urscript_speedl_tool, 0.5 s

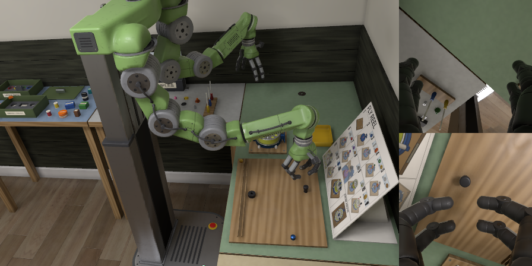R 263 971 1042, 0 100 0, -94 0 -34, 28, tips 19 -22 131, 18 22 130, -18 23 130, -18 -22 131. L 146 862 1670, 0 100 0, 54 0 -84, 126, tips 18 74 147, 18 -74 147, -18 -74 147, -18 74 147. Base. Camera 1041, -7 58 81, 99 12 0

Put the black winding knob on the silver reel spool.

speedl(in_tool([0.093, 0.006, 0.016, 0.00, 0.00, 0.48]), a=5) # right
rq_move(197) # right
set_thumb([0.000, 0.000, 0.000]) # right
set_index([0.000, 0.000, 0.000]) # right
set_middle([0.000, 0.000, 0.000]) # right
set_ring([0.000, 0.000, 0.000]) # right
speedl(in_tool([0.000, 0.001, 0.000, 0.00, 0.00, 0.00]), a=5) # left
rq_move(0) # left
set_thumb([0.000, 0.000, 0.000]) # left
set_index([0.000, 0.000, 0.000]) # left
set_middle([0.000, 0.000, 0.000]) # left
set_ring([0.000, 0.000, 0.000]) # left
set_base([0.000, 0.000, 0.000])
